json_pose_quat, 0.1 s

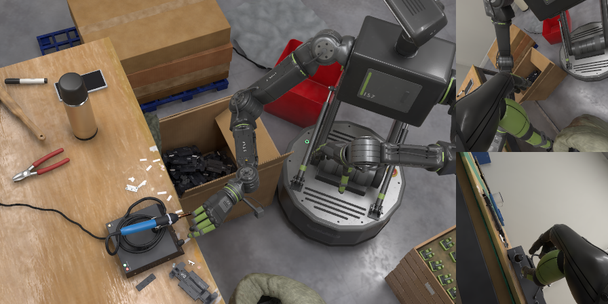R 680 -391 794, 62 -61 -49, 71 17 68, 14, tips 14 26 124, 15 67 125, 6 44 74, -10 41 66, -22 39 60. L 436 -78 957, 26 0 -97, 82 53 22, 96, tips 15 12 123, 21 -106 124, 4 -107 126, -13 -107 122, -28 -104 102. Camera 1244 -156 2335, -48 -13 -87, -36 93 5
{"right": {"position": [0.680, -0.391, 0.794], "rotation": [0.504, 0.643, 0.576, 0.030], "gripper": 0.014, "thumb": [0.014, 0.026, 0.124], "index": [0.015, 0.067, 0.125], "middle": [0.006, 0.044, 0.074], "ring": [-0.010, 0.041, 0.066], "little": [-0.022, 0.039, 0.060]}, "left": {"position": [0.436, -0.078, 0.957], "rotation": [0.112, 0.480, 0.868, 0.063], "gripper": 0.096, "thumb": [0.015, 0.012, 0.123], "index": [0.021, -0.106, 0.124], "middle": [0.004, -0.107, 0.126], "ring": [-0.013, -0.107, 0.122], "little": [-0.028, -0.104, 0.102]}}

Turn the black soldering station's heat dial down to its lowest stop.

{"right": {"position": [0.684, -0.392, 0.793], "thumb": [0.015, 0.026, 0.124], "index": [0.015, 0.068, 0.125]}, "left": {"rotation": [0.111, 0.479, 0.868, 0.064], "thumb": [0.016, 0.012, 0.123], "index": [0.021, -0.105, 0.124], "middle": [0.004, -0.107, 0.125], "ring": [-0.013, -0.107, 0.121], "little": [-0.028, -0.104, 0.103]}}
